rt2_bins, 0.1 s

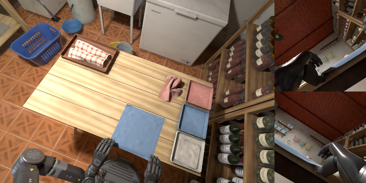R 368 -111 14, 94 13 -31, 30 4 95, 35, tips 15 22 125, 21 72 125, 4 72 125, -13 72 122, -27 74 109. L 366 136 14, 94 -13 -32, -32 6 -95, 35, tips 15 -21 125, 21 -72 126, 4 -71 126, -13 -72 122, -28 -75 109. Base. Camera 378 65 858, 39 5 -92, 34 -93 9

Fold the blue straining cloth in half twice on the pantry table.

0 128 128 128 128 128 128 182 128 129 128 128 126 128 128 127 129 128 126 128 128 126 128 128 128 128 128 128 128 184 128 127 128 128 130 128 128 130 128 128 130 128 128 129 128 128 128 128
